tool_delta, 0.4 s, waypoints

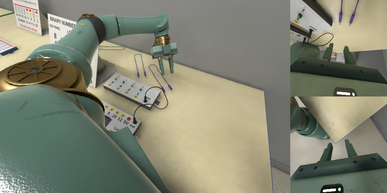R 351 309 -149, -20 94 29, 82 0 57, 40. L 107 363 434, 20 74 -64, 97 -6 23, 34. Base. Head 55 52. Camera 493, 0 79 62, 100 0 0

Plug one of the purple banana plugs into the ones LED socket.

R500500500 L550491547499494490500 B500500500
